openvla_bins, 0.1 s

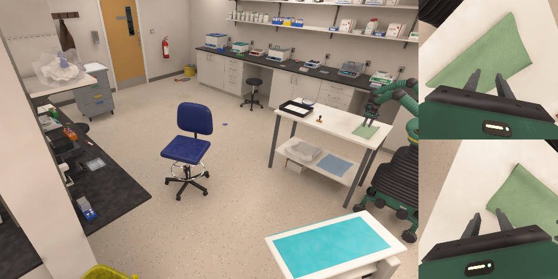R 1685 -241 2612, 1 87 50, -1 50 -87, 42. L 1588 -139 2449, -4 83 56, -99 -10 7, 42. Base. Camera 1261, 0 -84 -54

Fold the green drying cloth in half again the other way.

129 128 128 127 139 134 98 139 127 130 129 118 121 97 128 128 128
